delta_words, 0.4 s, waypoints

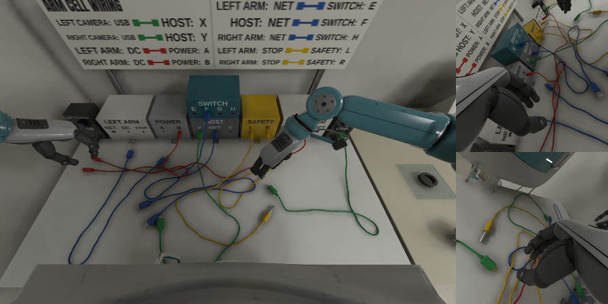R 112 450 252, -5 100 8, -86 0 -51, 28, tips 16 25 124, 24 69 125, 7 68 126. L -362 374 246, 0 100 0, -77 0 -64, 28, tips 15 -26 124, 24 -68 125, 6 -68 126. Base. Head 0 55. Camera 546, 0 82 57, 100 0 0

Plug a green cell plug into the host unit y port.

R right 31 down 25 near 28 tipnear 2 ccw 4 tipleft 2t500500500i500500500m500500500 L right 0 tipaway 0 open 1t500500500i500500500m500500500 B500500500
